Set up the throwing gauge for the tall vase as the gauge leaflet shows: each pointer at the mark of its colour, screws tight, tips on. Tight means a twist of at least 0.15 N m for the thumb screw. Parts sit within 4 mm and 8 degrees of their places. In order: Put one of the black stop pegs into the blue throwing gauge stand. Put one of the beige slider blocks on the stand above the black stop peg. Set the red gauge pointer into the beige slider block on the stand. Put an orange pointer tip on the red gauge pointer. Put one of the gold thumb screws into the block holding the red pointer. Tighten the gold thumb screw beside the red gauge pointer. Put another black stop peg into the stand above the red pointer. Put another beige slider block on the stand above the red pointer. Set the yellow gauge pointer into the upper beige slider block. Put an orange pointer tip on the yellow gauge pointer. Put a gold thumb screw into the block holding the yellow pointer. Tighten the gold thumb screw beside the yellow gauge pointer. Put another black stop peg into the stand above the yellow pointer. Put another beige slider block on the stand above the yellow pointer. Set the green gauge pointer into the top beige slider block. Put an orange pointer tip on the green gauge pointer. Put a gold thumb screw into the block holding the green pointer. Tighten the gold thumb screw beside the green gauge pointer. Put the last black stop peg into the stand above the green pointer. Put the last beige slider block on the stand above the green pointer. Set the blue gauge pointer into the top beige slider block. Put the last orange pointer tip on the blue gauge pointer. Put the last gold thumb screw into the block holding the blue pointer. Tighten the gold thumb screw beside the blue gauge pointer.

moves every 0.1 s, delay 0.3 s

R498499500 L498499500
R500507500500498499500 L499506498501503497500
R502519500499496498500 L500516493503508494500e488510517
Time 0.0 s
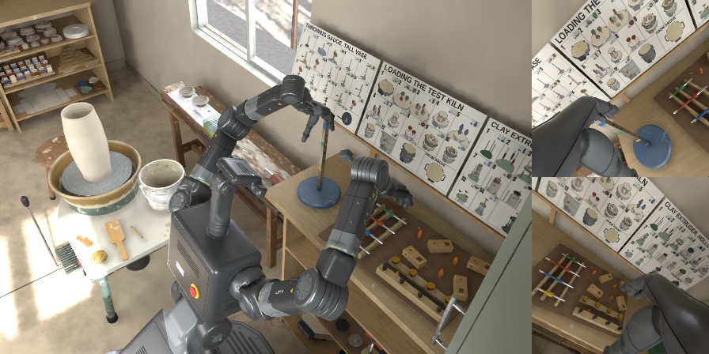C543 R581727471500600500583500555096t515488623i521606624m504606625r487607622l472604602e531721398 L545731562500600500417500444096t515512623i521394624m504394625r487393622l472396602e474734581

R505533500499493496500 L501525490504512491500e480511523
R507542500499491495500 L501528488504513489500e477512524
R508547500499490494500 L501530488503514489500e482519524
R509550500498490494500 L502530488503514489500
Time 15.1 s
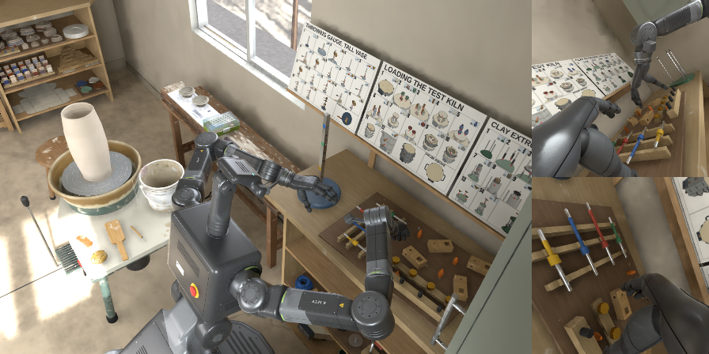C543 R604798493524594476549509587096t515488623i521606624m504606625r487607622l472604602e567757406 L551793539561572466432569526096t515512623i523394624m506394625r490460566l479461560e444784611

R499497500 L499498500
R499492499e501501501 L498493499e500500499
R498486499e502501501 L498487499500500499500e499497497
R498481499e501497501 L498481499e498491495
R498477499500500499500e500491502 L498477499e497484494
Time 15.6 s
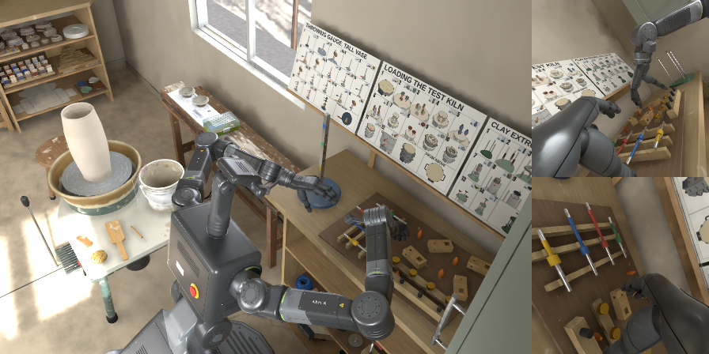C543 R604798493524594477549509587096t515488623i521606624m504606625r487607622l472604602e567757406 L551793539560572466432569526096t515512623i523394624m506394625r490460566l479461560e445784611

R498474499e499487502 L498475499e497480494
R499470500e499486504 L499471500e497477494
R499472500e498484504 L499472500501500500500e497476494
R499474500e497482503 L499474500e497476494
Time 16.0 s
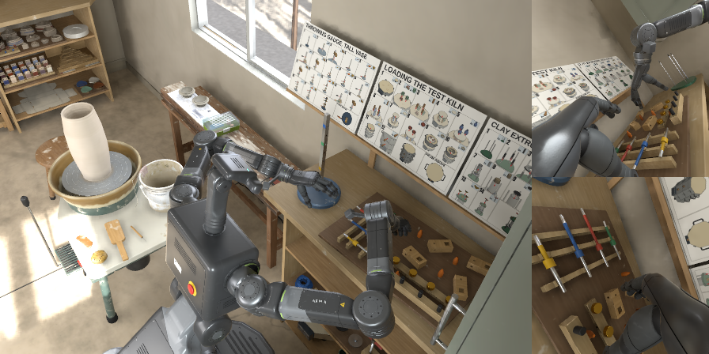C543 R604791493524594477549509587096t515488623i521606624m504606625r487607622l472604602e567756407 L550786539561571466433570526096t515512623i523394624m506394625r490460566l479461560e443781609

R499477500e497482502 L499477500e497477495
R499479500e497484502 L499478500e497479495
R499479500e497484502 L499479500e497479495
R500476500e497482501 L500477500e497477495
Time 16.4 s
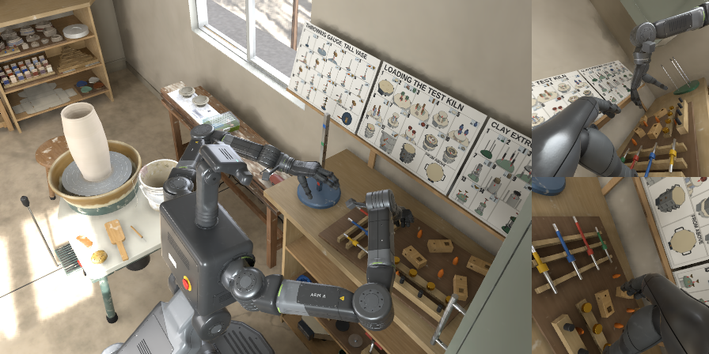C543 R603779493525594477549509587096t515488623i521606624m504606625r487607622l472604602e566749408 L550775539561572466433569526096t515512623i523394624m506394625r490460566l479461560e442771607

R500474500e497481502 L499475500e498476496
R499478500e498484502 L499478500e498480496
R499479500e498484502 L499478500e498480496
R499479500e498483502 L499478500e498479496
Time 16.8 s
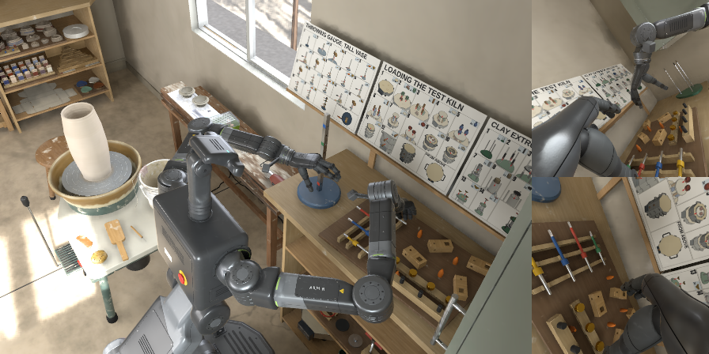C543 R603771493524594477549509587096t515488623i521606624m504606625r487607622l472604602e565742409 L550767539561572466433569526096t515512623i523394624m506394625r490460566l479461560e441762605

R499476500e498482502 L499476500499500500500e498477497
R499477500e498483502 L499478500e499480497
R499479500e499485503 L499479500e500482497
R499480500e499486503 L499480500e500483497
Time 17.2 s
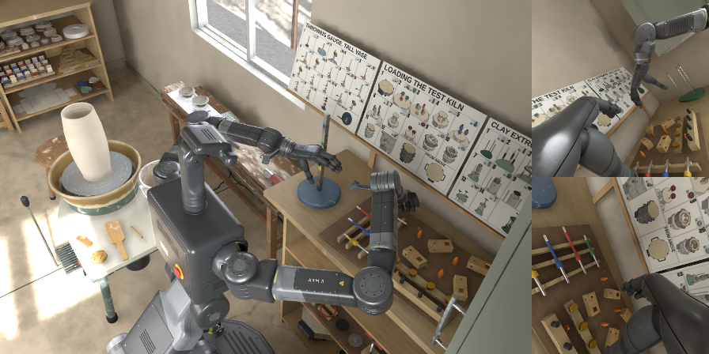C543 R604761493525594477549509587096t515488623i521606624m504606625r487607622l472604602e564734410 L550757539561572466433569526096t515512623i523394624m506394625r490460566l479461560e440753603

R499480500e499486503 L500480500e500482497
R499478500e500485503 L500479500e500482497
R499477500500500501500e500484504 L499477500e500482497
R499478500e500485504 L499477500e500484498
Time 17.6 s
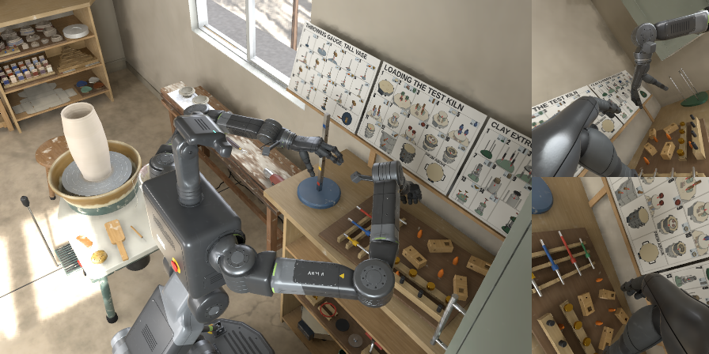C543 R604753493524594477549509587096t515488623i521606624m504606625r487607622l472604602e564728411 L551748539561571466433570526096t515512623i523394624m506394625r490460566l479461560e440745602

R499481500e500489504 L499481500e501488498
R499486500e501494503 L499486500e501492498
R499490500e501498503 L499491499e500496498
Re501502503 L499495499500500500500e501501498
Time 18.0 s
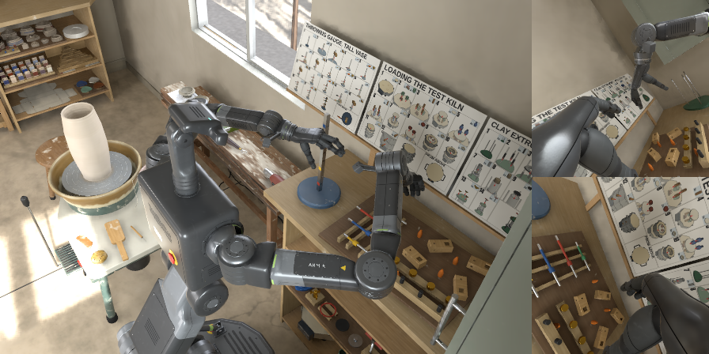C543 R604744493524594477549509587096t515488623i521606624m504606625r487607622l472604602e563722412 L551740539561571466433570526096t515512623i523394624m506394625r490460566l479461560e439738601

Le501502499
L498499500
hold
hold
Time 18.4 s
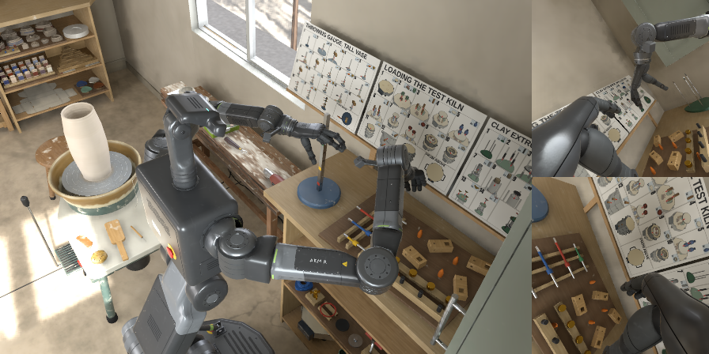C543 R604740493524594477549509587096t515488623i521606624m504606625r487607622l472604602e564720413 L551736539561571466433570526096t515512623i523394624m506394625r490460566l479461560e440736600

hold
B504497501
B515491503
B528483505
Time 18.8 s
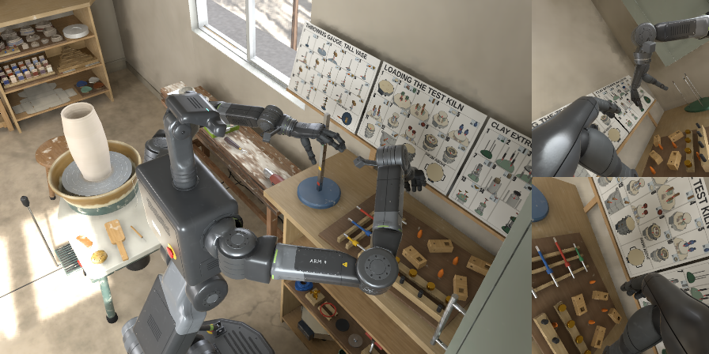C543 R604740493524594477549509587096t515488623i521606624m504606625r487607622l472604602e564721413 L551736539561572466433569526096t515512623i523394624m506394625r490460566l479461560e440736600

B539477506
B544474507
B543474507
B536478506
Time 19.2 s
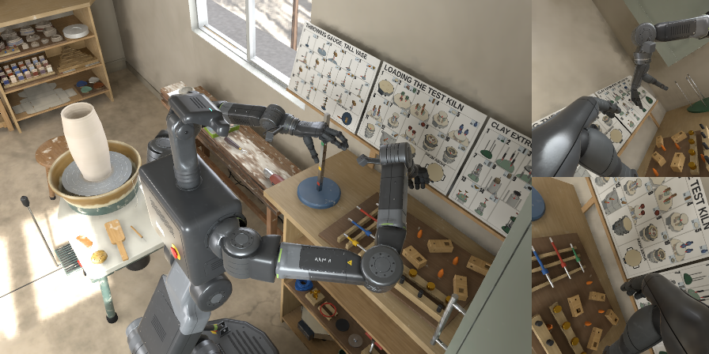C543 R609739495525594477548509587096t515488623i521606624m504606625r487607622l472604602e572721414 L555735540562571466433570525096t515512623i523394624m506394625r490460566l479461560e446736601

B525485504
B511494502
hold
R493496500
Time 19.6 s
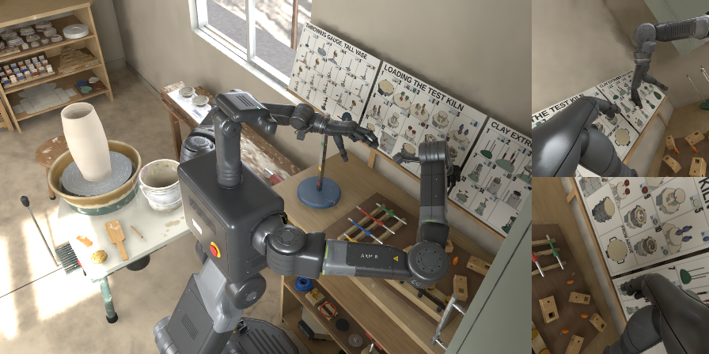C543 R632742499524594477547510588096t515488623i521606624m504606625r487607622l472604602e594721418 L578737544561572467432569524096t515512623i523394624m506394625r490460566l479461560e465736602

hold
hold
hold
hold
